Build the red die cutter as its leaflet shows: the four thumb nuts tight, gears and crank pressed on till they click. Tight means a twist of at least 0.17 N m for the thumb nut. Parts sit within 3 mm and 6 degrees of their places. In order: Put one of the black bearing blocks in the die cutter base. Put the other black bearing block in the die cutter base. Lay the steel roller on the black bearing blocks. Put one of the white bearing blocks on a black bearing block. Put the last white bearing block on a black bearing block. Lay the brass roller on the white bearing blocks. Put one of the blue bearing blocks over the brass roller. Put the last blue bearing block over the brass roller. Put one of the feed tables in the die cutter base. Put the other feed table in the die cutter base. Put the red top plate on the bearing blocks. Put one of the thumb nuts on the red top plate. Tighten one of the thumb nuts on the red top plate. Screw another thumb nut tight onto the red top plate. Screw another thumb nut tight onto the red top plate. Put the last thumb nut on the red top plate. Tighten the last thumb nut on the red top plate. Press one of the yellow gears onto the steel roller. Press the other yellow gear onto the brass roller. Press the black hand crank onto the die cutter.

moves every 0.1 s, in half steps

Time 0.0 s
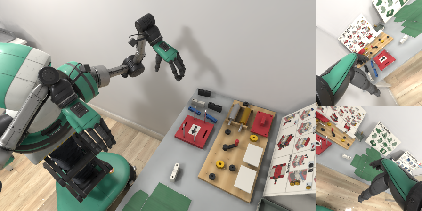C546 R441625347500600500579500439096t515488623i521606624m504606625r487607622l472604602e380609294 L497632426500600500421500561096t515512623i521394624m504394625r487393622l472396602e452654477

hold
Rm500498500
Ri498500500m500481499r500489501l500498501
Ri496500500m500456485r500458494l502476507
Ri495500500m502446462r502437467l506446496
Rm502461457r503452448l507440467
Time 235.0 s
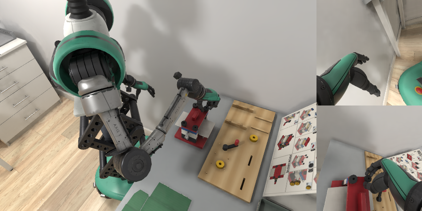C546 R538667405503600498587498549021t515527624i524561625m506563625r490542556l478542551e467635326 L456727491500600500403500476096t515512623i521394624m504394625r487393622l472396602e365629476

Rt500496500i500504500m500504500
Rt500498500i500506500m500504500r500499502l500499501
Rt500501500r500499506l501497503
Rl500499504
R502498496l501498504
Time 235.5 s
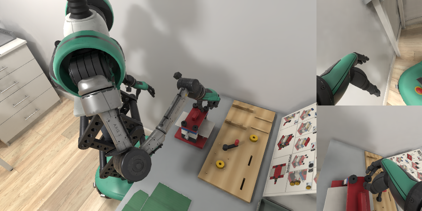C546 R538667405503600498587498550027t515526624i524567625m506568625r490541561l478540554e467635326 L456727491500600500403500476096t515512623i521394624m504394625r487393622l472396602e365629476

R503500475502500503500r500500502l501499505
R508502458505500506500r500500502
R523500477
R529500510i499498500r500500502l500500501
R501500550l500500501
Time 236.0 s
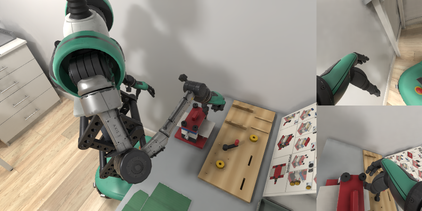C546 R542667402500600500587500549026t515526624i524567625m506568625r491541564l479539559e468633324 L456727491500600500403500476096t515512623i521394624m504394625r487393622l472396602e365629476

R466500570r500500502
R451496544500500500500
R462496500t507507500
R496500452t501502500
R532502431
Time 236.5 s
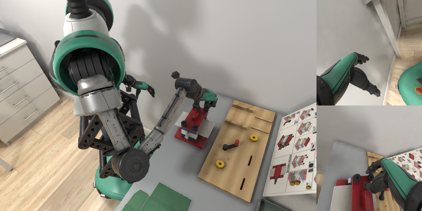C546 R536666404501600500587499550028t516526625i524568626m506572626r491541566l479539559e466635325 L456727491500600500403500476096t515512623i521394624m504394625r487393622l472396602e365629476

R546502456m500496499
R540502499
R504500548
R468500569
R452498543
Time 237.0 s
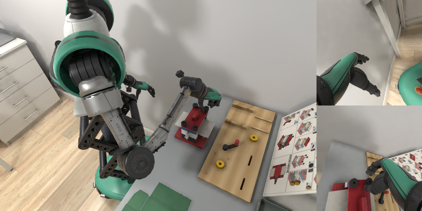C546 R539667408500600499587500549032t509520625i523567625m506568625r491541566l479539559e469636328 L456727491500600500403500476096t515512623i521394624m504394625r487393622l472396602e365629476

R462498500t508507499
R496500452t502502500e484472454
R534500430
R548502454
R538502500
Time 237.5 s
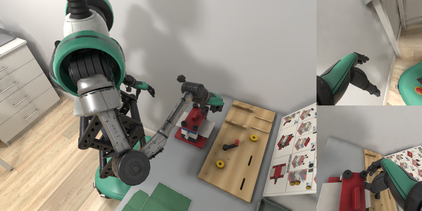C546 R540667400500600500587500550027t516526625i524568626m507568625r491541566l479539559e467631321 L456727491500600500403500476096t515512623i521394624m504394625r487393622l472396602e365629476

R503500549
R468498569
R452498543
R462498500t506507499
R496500452t501502499
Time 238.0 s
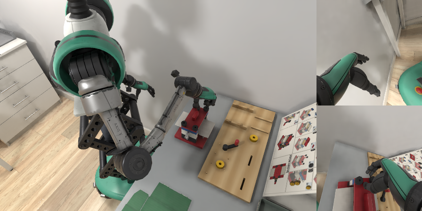C546 R534667408500600500587500550026t515526624i523567625m507568626r491541566l479539559e468635326 L456727491500600500403500476096t515512623i521394624m504394625r487393622l472396602e365629476

R531502432
R548502457
R541502501
R504498548
R468498569
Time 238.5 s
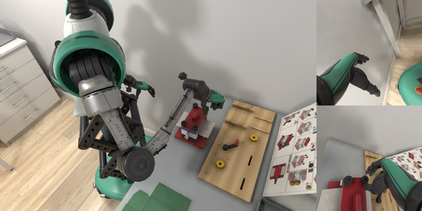C546 R541667406500600499587500549031t508522624i523567625m506568625r491541566l479539559e470634325 L456727491500600500403500476096t515512623i521394624m504394625r487393622l472396602e365629476

R452498546
R461498503t508507500
R498500453t502503500
R532500431t500501500
R546502456
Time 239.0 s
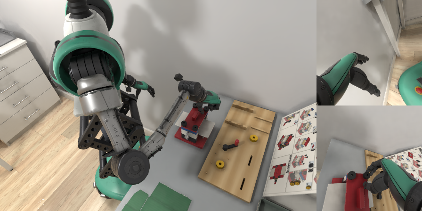C546 R539667401501600500587500550027t515527624i524569626m507568625r491541566l479539559e467632322 L456727491500600500403500476096t515512623i521394624m504394625r487393622l472396602e365629476

R538502500
R503500546
R467498567
R451496544
R461498503t508507500
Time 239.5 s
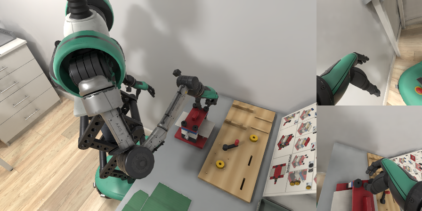C546 R535667410500600500587500550027t514525624i523567625m506568625r491541566l479539559e469636328 L456727491500600500403500476096t515512623i521394624m504394625r487393622l472396602e365629476

R498502453t503502500
R532502431t501500500
R545502454t499500500
R537502499
R503500546
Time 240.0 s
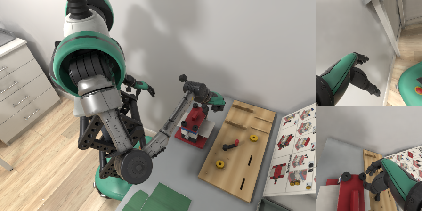C546 R542667402500600500587500549026t515526624i523567625m506568625r491541566l479539559e469632323 L456727491500600500403500476096t515512623i521394624m504394625r487393622l472396602e365629476

R469498568
R454496544
R463498501t507506500
R498502453
R532502431t501500500
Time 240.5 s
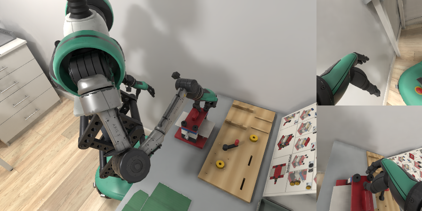C546 R536667404501600500587499550028t516527625i524568626m507571626r491541566l479539559e467634324 L456727491500600500403500476096t515512623i521394624m504394625r487393622l472396602e365629476

R546502456
R538502500
R503500549t499500500
R468500569
R452496543
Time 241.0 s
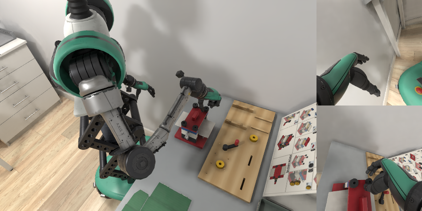C546 R538667410500600500587500550029t513524625i523567625m506568625r491541566l479539559e470635327 L456727491500600500403500476096t515512623i521394624m504394625r487393622l472396602e365629476

R457498506t505505500e485496484
R476500489e488488479
R492500493
hold
Rt500499500
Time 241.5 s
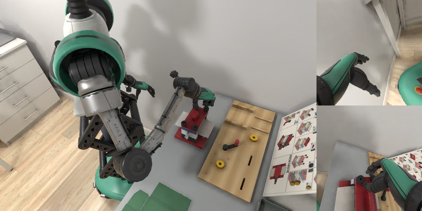C546 R533667409500600500587500549026t515527625i523567625m507568625r491541566l479539559e468634325 L456727491500600500403500476096t515512623i521394624m504394625r487393622l472396602e365629476

R503500495
R521500463
R540500438
R548500457
R540502499
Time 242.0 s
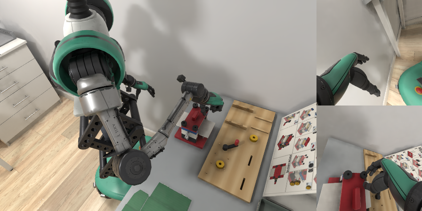C546 R541667401500600500587500550027t516526625i524568626m507568625r491541566l479539559e468630321 L456727491500600500403500476096t515512623i521394624m504394625r487393622l472396602e365629476

R503500546
R468498569
R451498544
R460498501t507508499
R497500451t502503499
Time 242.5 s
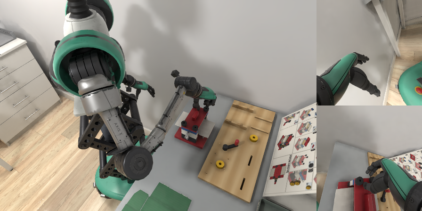C546 R534667408500600500587500550026t516526624i523567625m507568625r491541566l479539559e468634326 L456727491500600500403500476096t515512623i521394624m504394625r487393622l472396602e365629476

R534500430t500501500
R548502454
R538502500
R503500546
R468498569
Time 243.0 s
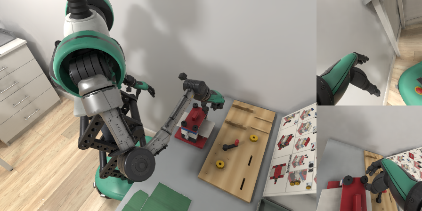C546 R541667406500600499587500549030t509522625i523567625m506568625r491541566l479539559e470632324 L456727491500600500403500476096t515512623i521394624m504394625r487393622l472396602e365629476

R452498546
R461498503t508507499
R497502454t502502500
R532502431
R548502454t499500500
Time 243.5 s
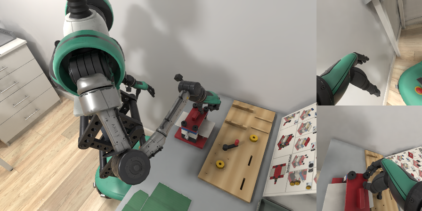C546 R539667401500600499587500549027t516526625i524569626m507568625r491541566l479539559e467631321 L456727491500600500403500476096t515512623i521394624m504394625r487393622l472396602e365629476

R540504499
R503500546
R466500570
R452500543
R462498500t506505500
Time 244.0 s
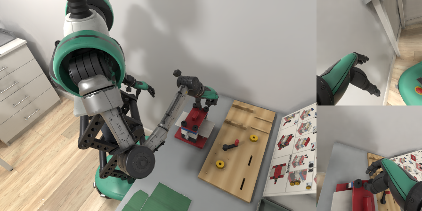C546 R535667410500600499587500550027t514525624i523567625m506568625r491541566l479539559e470635327 L456727491500600500403500476096t515512623i521394624m504394625r487393622l472396602e365629476

R496500452
R531500432
R546502456
R540504499t498499500
R506500546
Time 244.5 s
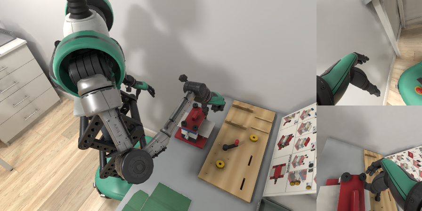C546 R542667402500600500587500549027t515525625i523567625m506568625r491541566l479539559e470631322 L456727491500600500403500476096t515512623i521394624m504394625r487393622l472396602e365629476

R469500568
R452500543t502501500
R462500500t505505500
R497502454
R532500431
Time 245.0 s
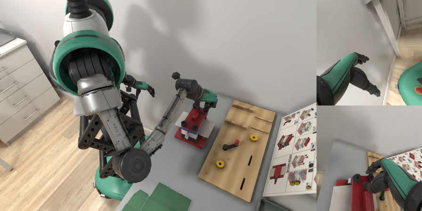C546 R536667404501600500587499550027t516526625i524568626m507570626r491541566l479539559e468633323 L456727491500600500403500476096t515512623i521394624m504394625r487393622l472396602e365629476

R546500456
R538502500
R504500548
R468500569
R452500543
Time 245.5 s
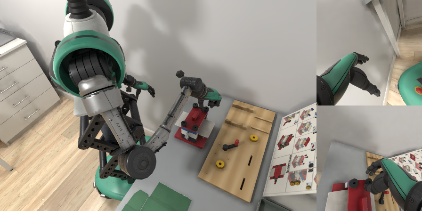C546 R538667410500600500587500550029t513523625i523567625m506568625r491541566l479539559e471634327 L456727491500600500403500476096t515512623i521394624m504394625r487393622l472396602e365629476

R460500501
R496500452e486470453
R532500431
R548500454
R540504496
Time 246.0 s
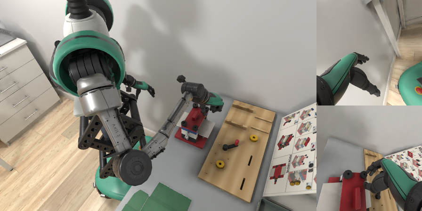C546 R541667400500600500587500549026t515526625i524568626m507568625r491541566l479539559e469629320 L456727491500600500403500476096t515512623i521394624m504394625r487393622l472396602e365629476

R504500548
R468498569
R452498543
R460498501
R497500451
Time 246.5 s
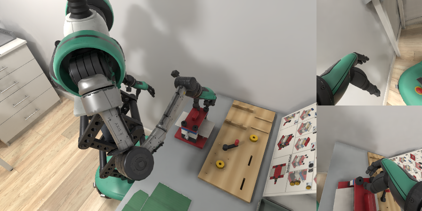C546 R534667408500600500587500550027t515526625i523567625m507568626r491541566l479539559e469634325 L456727491500600500403500476096t515512623i521394624m504394625r487393622l472396602e365629476

R532502431
R546502456
R541504493
R514500530
R485500542
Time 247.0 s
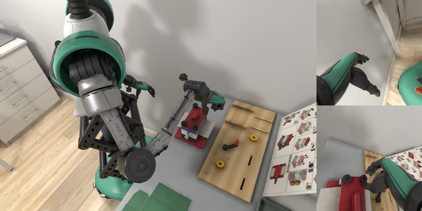C546 R542667403500600500587500549026t514526625i523567625m506568625r491541566l479539559e471631323 L456727491500600500403500476096t515512623i521394624m504394625r487393622l472396602e365629476

R477500526
R481500502
R491500492t504503499
Rt501501500
hold
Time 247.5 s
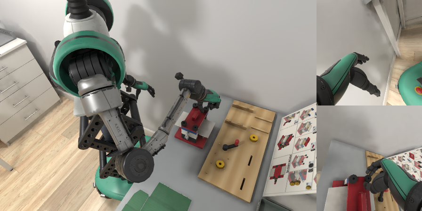C546 R538668405500600500587500549026t515526624i523567625m506568625r491541566l479539559e470632323 L456727491500600500403500476096t515512623i521394624m504394625r487393622l472396602e365629476

hold
hold
R500500500501500502500t500504500i500498500m500498500
Rt500507500i500495500m500495500
Ri500495500m500495500
R500502500499500498500t500502499i500495500m500495500
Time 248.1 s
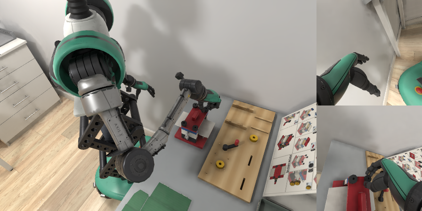C546 R538667405499600500587500549018t515530625i523563626m506563625r491541566l479539559e470632323 L456727491500600500403500476096t515512623i521394624m504394625r487393622l472396602e365629476

Ri500495500m500495500
Ri500499500m500495500
R500500500t501508498i499496498m500497498
R500500500t503524492i498489496m499491495r499500497l500501498
Rt504531488i498486494m499488493l501500497
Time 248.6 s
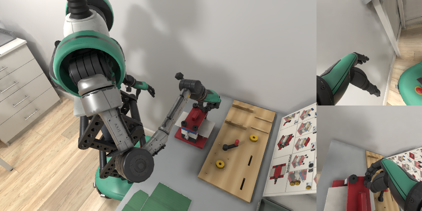C546 R538668405500600500587500549010t515532624i523558624m506557624r490541565l479539559e470632323 L456727491500600500403500476096t515512623i521394624m504394625r487393622l472396602e365629476

R501500502500502500500t503525491i499490496m499492496r500500497l501500497
R504498502500514500500t504527489i498490496m500490495r500500497l501500498
R504498502500526500500t505531486i497488495m500488494l500500498
R504498502500538500500t506535483i497486494m499486493r500500497l500500498
R503500500499544498500t508539479i496484493m499483491l500500498
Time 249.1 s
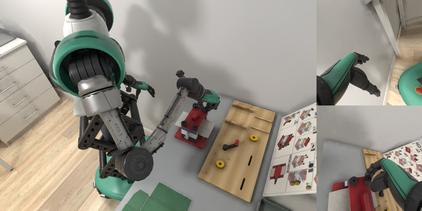C546 R538668405499600500594501534007t512534624i524555624m505557624r490541561l479539555e469635327 L456727491500600500403500476096t515512623i521394624m504394625r487393622l472396602e365629476

R503500500499546498500r500501497l500501498
R504500499499542498500l500501498
R506500498500526500500i498482492r500501498
hold
Rr500501498l500501499
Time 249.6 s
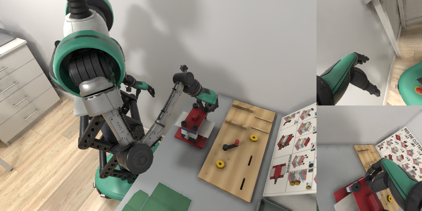C546 R538668406500600500600500508009t509533624i521557624m500558624r490542557l479540552e468640334 L456727491500600500403500476096t515512623i521394624m504394625r487393622l472396602e365629476

R505500493
Rt509531487i499486494m505485492
Rt503512497i500495498m503495498r500500501
Rt500501500i499500500m500499500r500499501l500499501
Rt500500499i499501500m499500500
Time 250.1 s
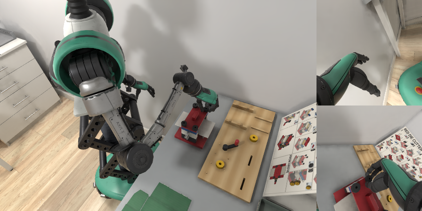C546 R538667406500600500600500508015t509529624i522558625m500560625r490542557l478541552e468640334 L456727491500600500403500476096t515512623i521394624m504394625r487393622l472396602e365629476

Rt500500499i499501499m499501499
Rt501500499i499502499m499502499
Rt503496500i500507500m500506500r500500502l501500502
R503500495499502498500t505492500i501514501m501512501l501498503
Rt506492500i502515501m503509501r500499506l501499505
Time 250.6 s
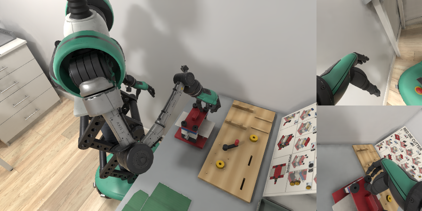C546 R539668405500600500600500507031t512523624i522570625m500570625r491541559l478539554e468640334 L456727491500600500403500476096t515512623i521394624m504394625r487393622l472396602e365629476

Rt504497500i502506500m505504500r500499506l501499505
R498496501i501499500
R500486500m503500500r500500503l500500502
R501472494m502500500
R504464479496500501500
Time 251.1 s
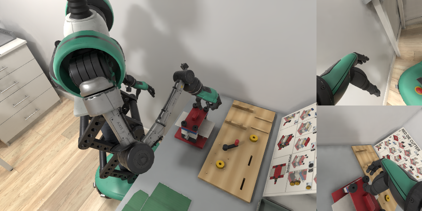C546 R539664404500600499600500507035t515521624i523571625m506571625r491540566l479539559e468640334 L456727491500600500403500476096t515512623i521394624m504394625r487393622l472396602e365629476

R506464459492498499500
R509472434487498500500
R511484410483496498500e493458437
R515502394480496498500e482448425
R518520387479496499500
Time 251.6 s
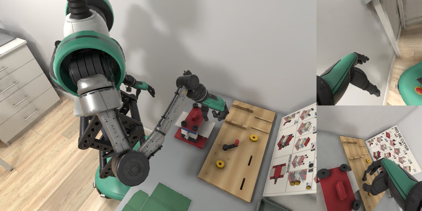C546 R541660381502599485600500509035t515521624i523571625m506571625r491540566l479539559e467631321 L456727491500600500403500476096t515512623i521394624m504394625r487393622l472396602e365629476

R517538390479496499500
R515552396480496498500
R512560409482498496500
R511566420485498497500
R509564437488498497500
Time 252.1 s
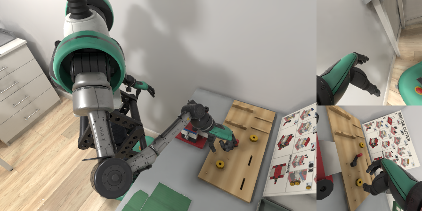C546 R545675355504595469599500512035t515521624i523571625m506571625r491540566l479539559e458619308 L456727491500600500403500476096t515512623i521394624m504394625r487393622l472396602e365629476

R505556458492498499500
R503544478494500499500
R501532492
R502514499
R500504500
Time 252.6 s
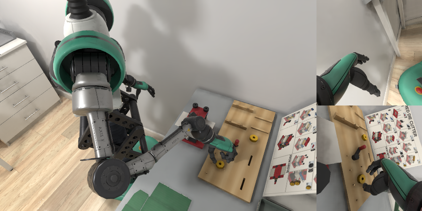C546 R545684351504594466599500513035t515521624i523571625m506571625r491540566l479539559e456621308 L456727491500600500403500476096t515512623i521394624m504394625r487393622l472396602e365629476

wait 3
Rt500497501i500505501m500496498
Rt500487502i498516502m499483487
Rt500475501i496527500m499475469
Rt500472498i495527497m500479461
Rt500480497i494517497m501491470
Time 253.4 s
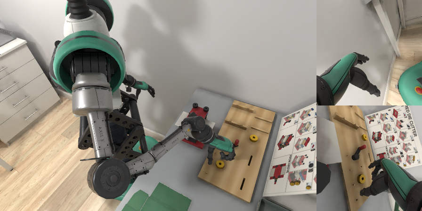C546 R545684351504594466599500513059t515498625i520599626m505545593r491540566l479539559e456621308 L456727491500600500403500476096t515512623i521394624m504394625r487393622l472396602e365629476

Rm501498482
hold
Ri499500500m500500496
Rt500501501i499494502
R500502500t500507502i499487502
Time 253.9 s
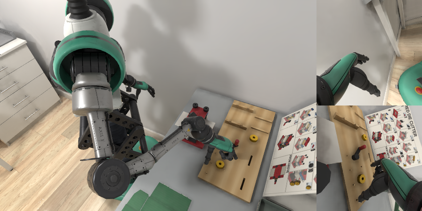C546 R545684351504594466599500513071t515488623i515604624m506543575r491540566l479539559e456621308 L456727491500600500403500476096t515512623i521394624m504394625r487393622l472396602e365629476

R500504500t500511501i500489501
R499504498t500512501i500489500
R499504498t500510500i500490500
R499506498i500489500
Ri500490499
